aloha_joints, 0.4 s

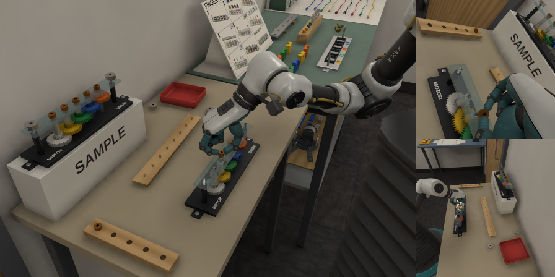R joints -8 28 128 16 -80 21, 391 -315 84, -1 0 -100, 100 -8 -1, 4, tips 17 33 107, 18 58 108, 6 45 63, -10 43 56, -22 42 51. Torso joints 371. Base. Camera 605 302 608, -23 -77 -59, -96 28 0
[-0.147, 0.484, 2.235, 0.284, -1.392, 0.366, 0.04, 0.017, 0.033, 0.107, 0.018, 0.058, 0.108, 0.006, 0.045, 0.063, -0.010, 0.043, 0.056, -0.022, 0.042, 0.051, 0.371, 0.000, 0.000, 0.000]

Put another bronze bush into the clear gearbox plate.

[-0.149, 0.481, 2.231, 0.281, -1.387, 0.363, 0.00, 0.017, 0.036, 0.105, 0.019, 0.053, 0.106, 0.006, 0.045, 0.063, -0.010, 0.043, 0.056, -0.022, 0.042, 0.051, 0.371, 0.000, 0.000, 0.000]
